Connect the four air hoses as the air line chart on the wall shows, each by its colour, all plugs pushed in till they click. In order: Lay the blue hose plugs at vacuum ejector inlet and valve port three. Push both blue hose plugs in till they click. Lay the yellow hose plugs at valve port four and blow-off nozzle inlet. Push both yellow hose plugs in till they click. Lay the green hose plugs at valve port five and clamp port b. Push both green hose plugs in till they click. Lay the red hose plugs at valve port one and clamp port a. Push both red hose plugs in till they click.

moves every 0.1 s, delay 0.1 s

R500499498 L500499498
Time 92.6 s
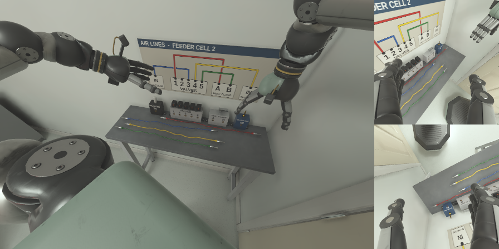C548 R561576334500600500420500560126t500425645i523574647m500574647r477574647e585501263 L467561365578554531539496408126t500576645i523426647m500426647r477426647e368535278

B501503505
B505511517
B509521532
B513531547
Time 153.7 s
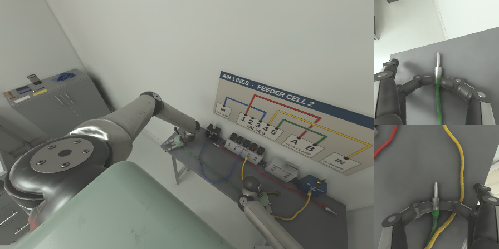C548 R600699293553583485488490401008t500485628i523578645m500511630r477587641e585627226 L479699392462583540582511556008t500515628i523421645m500490631r477407636e461580355

Rt500499500m500499500r500499501 Lt500484490m500526479
Rm500501500r500500501 Lt500483489m500528477
Rt500499500
Rt500499500m500501500
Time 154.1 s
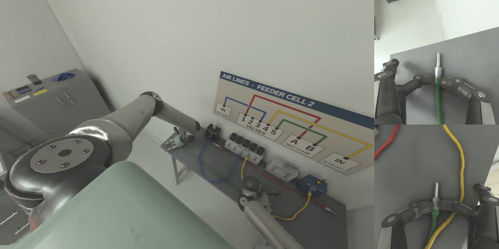C548 R600699293553583485488490401010t500484628i523578645m500512631r477588641e585626226 L479699392462583540582511556008t500515628i523421645m500490631r477407636e461580355

Rt500498500m500502500r500497502
R499501499r500497502
R496502500t500500501i500507497m500501500r500503498
R496502500t500507497i500522487m500489494r500514489
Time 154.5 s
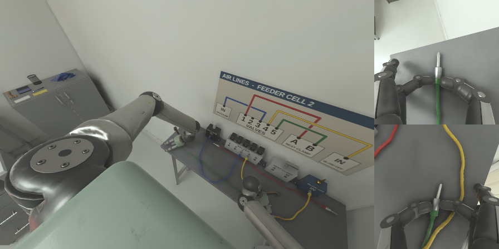C548 R600700293553583485488490401014t500483628i523579644m500514631r477587641e585627226 L478699392462583540582511556008t500515628i523421645m500490631r477407636e461581356

R497501500t500514493i500516491m500479486r500511492
Rt500519489i500505497m500472479r500506496
Rt500516491i500494504m500476483r500498501
Rm500475482r500495504
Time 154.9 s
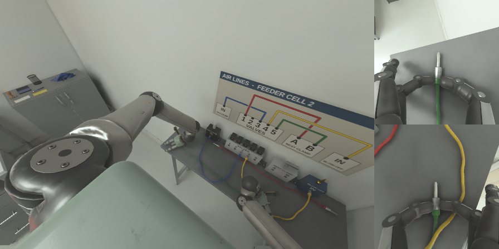C548 R599700293553583485488490401008t500486628i523591638m500512630r477595636e584627226 L478699392461583540582511556008t500515628i523421645m500490631r477407636e461580355

Rt500517489i500493504m500473480r500494504
Ri500493504r500493504
Ri500494503r500496503
Ri500494503m500473479r500495503
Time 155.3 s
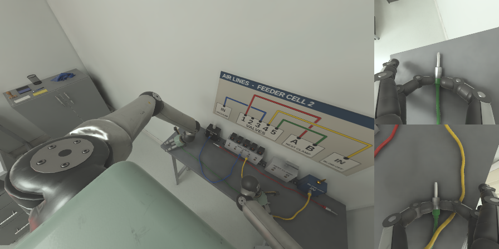C548 R599700293553583485488490401008t500486628i523583643m500512630r477588641e584627227 L478699392462583540582511556008t500515628i523421645m500490631r477407636e461580356

R500499498 L501497499
R499495498i500496502r500499501 L501493498
R498489499t500515490i500497501m500475481r500498501 L499488493
R497484500500499500500t500512493i500495502m500480486r500497501 L497484487500501500500t500484490i500501500m500527478r500507504
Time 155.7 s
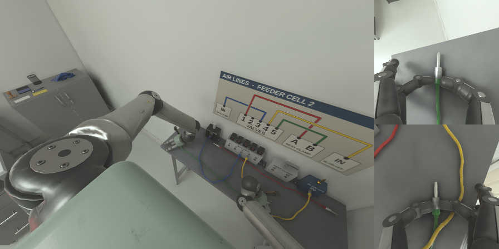C548 R598698293553583485489490401008t500486628i523579645m500511631r477586642e587625227 L478697391462583540582511556008t500515628i523421645m500490631r477411639e460579356

R496483501500496501500t500508495i500495502m500485490r500498501 L491481478500504500500t500488493i500502501m500522484r500507504
R496483502500494501500t500507496i500497501m500487492r500498501 L484478470499507501500t500491495i500503501m500517488r500507504
R497485503500492501500i500499500r500497501 L485479464499510501500m500517489r500506503
R500489504499490501500i500502499r500498501 L493483463499512501500t500489494i500501500m500519486r500506503
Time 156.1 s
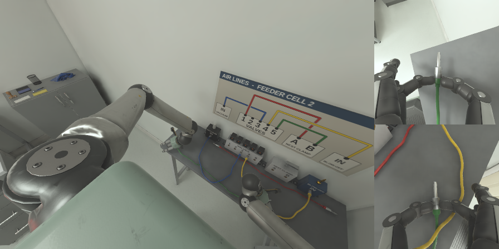C548 R597691294553584490497490401008t500486628i523574646m500511631r477582644e593622227 L473689380465583543587512548008t500515629i523423646m500490631r477419643e450573358

R505492504499488501500 L508485464499514502500t500487493m500522484
R510495504499488502500t500509495m500486491r500498501 L523486468499514503500t500486491m500524481
R514497503500488502500m500486492r500498500 L536488471498514502500t500484490m500526478
R515498503500487502500 L544489474498514502500t500486491m500524481e543498498
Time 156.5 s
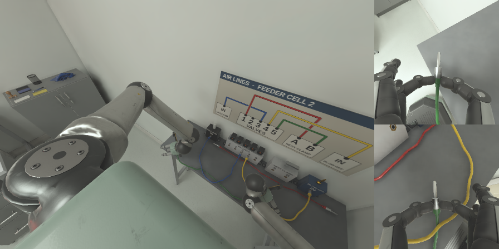C548 R601689297552585498515488402008t500486628i523576645m500511631r477580645e593623222 L482683366473584548595515528008t500515629i523423646m500490631r477422645e456572358

R515497503500486501500i500501500r500499500 L547489474499514502500t500489494i500501501m500520486r500502501e556491496
R515496503500487501500t500510494m500484490r500499501 L546488473499514502500t500492496m500515490e561484493
R516495503500487501500t500512493m500481488 L545487473499514502500i500501500e557484489
R516495503500487501500t500511493i500499500m500483489r500498501 L545488474498514502500i500500499r500499500e552483486
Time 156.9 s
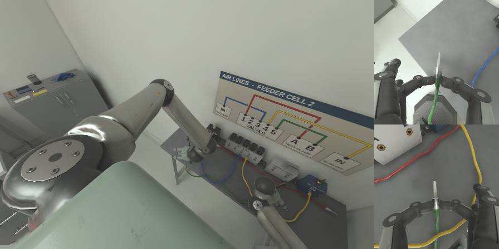C548 R607688299550586507535488407008t500486629i523578645m500511631r477579645e588628213 L501678355481584551598518507008t500515629i523424646m500490631r477424646e479566355

R515495503500488501500t500509495m500486492 L545491476498513502500i500499499e546489483
R513496504499488501500t500511493m500483489 L547494479499513502500e541492483
R512497505500489501500t500510494m500484490 L548497484499512501500e539492480
R512498505500491501500t500509495i500501500m500486492 L549498489498512501500t500491495i500499500m500517489e533491481
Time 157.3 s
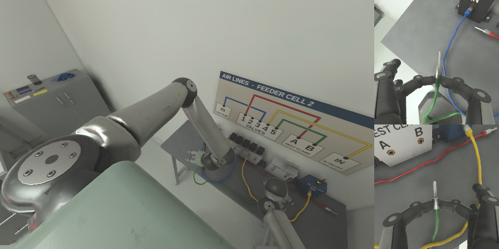C548 R614686302546588515551488415008t500486629i523576645m500511631r477577646e580632207 L522676347489584552597520487008t500515629i523423645m500490631r477422645e498562347

R511499504500492500500 L550500490498511501500t500489494m500519486e528497481
R511499505500492500500 L550502491499511501500t500487493m500522484
R511499505500492501500t500509494 L552503490499511501500t500488493m500520485r500501500e521509482
R512499505500492501500 L552503490499511500500t500491495i500502501m500516489r500502500
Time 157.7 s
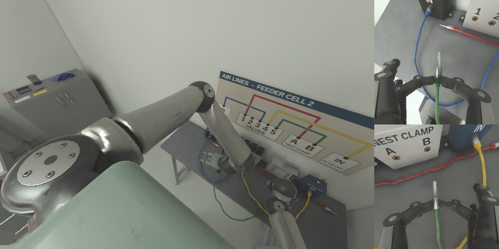C548 R619686304543588520561488422008t500486629i523577645m500511631r477577646e573635207 L544677343496585552593522471008t500515629i523422645m500490631r477423646e509563339

R512498505500492500500 L552502491499511500500i500501500r500501500
R512497505500492500500 L553501493499511501500t500489493m500519486r500499500
R513498505500492501500 L555501493499511501500t500487492i500499499m500521484e519511476
R512499505500492501500 L555500493499511500500t500485490m500524481e514519478
